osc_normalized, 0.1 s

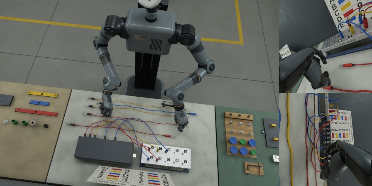R 510 -248 69, 54 -50 -67, 78 59 20, 13, tips 17 26 108, 26 67 109, 6 44 74, -13 40 66. L 533 255 93, 14 5 -99, -86 -49 -15, 12, tips 17 -26 108, 26 -66 109, 6 -43 74, -13 -40 67. Base. Camera 965 23 1394, -44 -3 -90, -12 99 3

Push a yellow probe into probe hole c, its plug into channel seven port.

[-0.095, -0.079, -0.006, 0.014, 0.000, -0.151, 0.74, 0.000, 0.000, 0.000, 0.000, 0.000, 0.000, 0.000, -0.001, 0.008, 0.000, 0.000, 0.000, -0.120, 0.032, -0.026, 0.146, 0.039, -0.034, 0.75, 0.000, 0.000, 0.000, 0.000, 0.000, 0.000, 0.000, 0.000, 0.000, 0.000, 0.000, 0.000, 0.000, 0.000, 0.000]
